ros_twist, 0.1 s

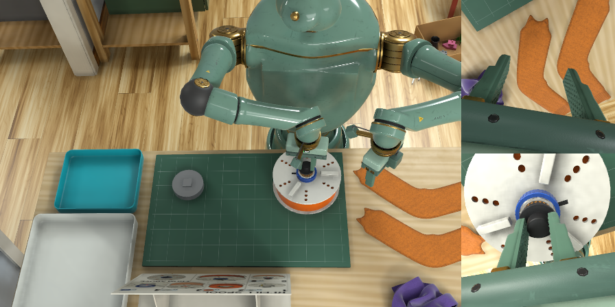R 375 6 124, 1 0 -100, -7 -100 0, 25. L 466 190 256, 0 0 -100, -83 56 0, 64. Base. Camera 1274 23 1571, -53 -14 -83, -12 99 -9

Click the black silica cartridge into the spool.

right_twist: {linear: {x: 0.000, y: 0.000, z: 0.000}, angular: {x: 0.00, y: 0.00, z: 0.00}}
right_gripper: {position: 0.016}
left_twist: {linear: {x: 0.000, y: 0.000, z: 0.000}, angular: {x: 0.00, y: 0.00, z: 0.00}}
left_gripper: {position: 0.064}
cmd_vel: {linear: {x: 0.000, y: 0.000}, angular: {z: 0.00}}
